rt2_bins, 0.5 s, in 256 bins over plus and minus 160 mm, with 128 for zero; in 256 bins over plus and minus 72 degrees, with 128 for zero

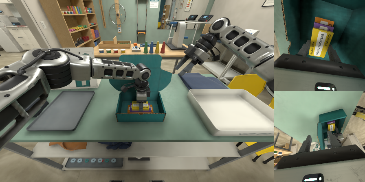R 563 -224 225, 0 52 -86, -100 0 0, 55. L 476 -21 52, 0 0 -100, 100 1 0, 57. Base. Head 0 40. Camera 125 0 449, 77 0 -64, 0 -100 0

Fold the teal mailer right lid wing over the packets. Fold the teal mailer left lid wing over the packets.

0 128 128 128 128 128 128 128 128 128 137 128 128 128 74 128 128 128 128 128
